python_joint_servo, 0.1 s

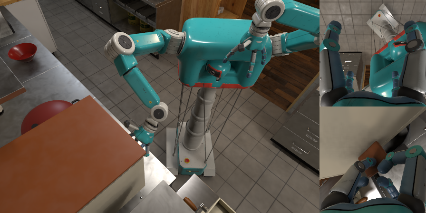R joints 107 69 -122 110 56 -68 -61, 534 -424 277, 50 -50 -71, -50 50 -70, 7, tips 0 0 123, 20 0 91, 0 20 91, -20 0 91. L joints 132 33 -68 83 -47 105 -2, 290 -4 582, 0 0 -100, 0 -100 0, 126, tips 0 73 123, 73 0 123, 0 -73 123, -73 0 123. Torso joints 596. Camera 925 -334 1112, -61 2 -79, -2 100 4
right.servo_j([1.860, 1.205, -2.134, 1.921, 0.979, -1.193, -1.068])
right.gripper.move(0.007)
right.move_thumb(0.000, 0.000, 0.123)
right.move_index(0.020, 0.000, 0.091)
right.move_middle(0.000, 0.020, 0.091)
right.move_ring(-0.020, 0.000, 0.091)
left.servo_j([2.296, 0.583, -1.187, 1.447, -0.814, 1.826, -0.036])
left.gripper.move(0.126)
left.move_thumb(0.000, 0.073, 0.123)
left.move_index(0.073, 0.000, 0.123)
left.move_middle(0.000, -0.073, 0.123)
left.move_ring(-0.073, 0.000, 0.123)
torso.move(0.596)

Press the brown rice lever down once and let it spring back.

right.servo_j([1.868, 1.212, -2.131, 1.920, 0.996, -1.192, -1.086])
right.gripper.move(0.000)
right.move_thumb(0.000, 0.006, 0.119)
right.move_index(0.020, 0.000, 0.090)
right.move_ring(-0.020, 0.000, 0.090)
left.servo_j([2.296, 0.582, -1.188, 1.445, -0.814, 1.827, -0.037])
